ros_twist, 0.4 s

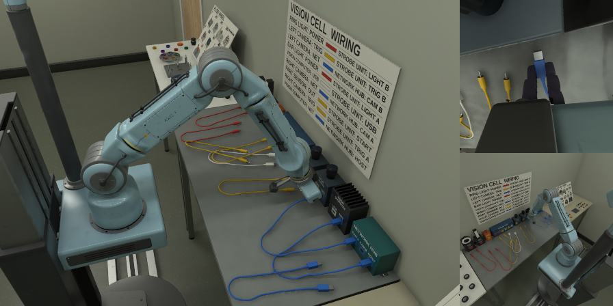R 639 -95 42, 37 0 -93, 0 -100 0, 14. Base. Camera 164 -847 863, 22 76 -61, 96 -29 -1

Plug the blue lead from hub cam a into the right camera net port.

twist: {linear: {x: 0.020, y: 0.000, z: 0.002}, angular: {x: 0.00, y: 0.00, z: 0.00}}
gripper: {position: 0.000}
cmd_vel: {linear: {x: 0.000, y: 0.000}, angular: {z: 0.000}}
